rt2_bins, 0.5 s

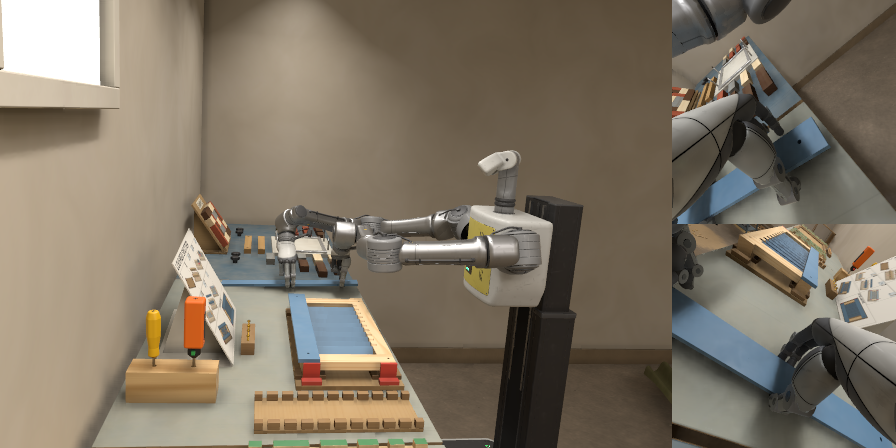R 706 -310 865, -5 0 -100, 9 100 0, 47, tips 13 18 134, 26 81 136, 7 81 135, -11 47 61. L 519 -292 877, 0 -1 -100, 6 100 -1, 45, tips 12 -9 131, 16 -93 133, 7 -47 78, -11 -43 70. Base. Camera 845 1733 1475, -14 -97 -18, -99 13 6

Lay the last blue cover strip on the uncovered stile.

0 128 129 132 128 128 128 176 128 128 128 128 128 128 128 128 128 128 128 128 129 149 162 128 128 135 145 128 127 128 128 128 128 128 128 128 128 128 128 128 128 128
